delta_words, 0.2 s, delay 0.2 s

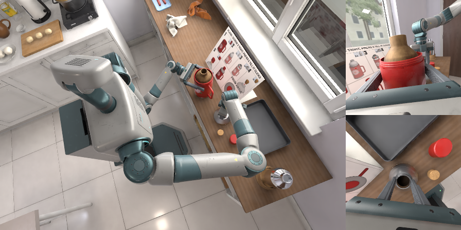R 167 1110 371, 0 100 0, -49 0 -87, 52. L 70 1007 561, 87 0 -49, -49 0 -87, 118. Base. Camera 1174, -14 94 32, 99 15 0

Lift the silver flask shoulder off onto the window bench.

R away 1 open 18 L right 0 tipaway 0 close 10 B500500500
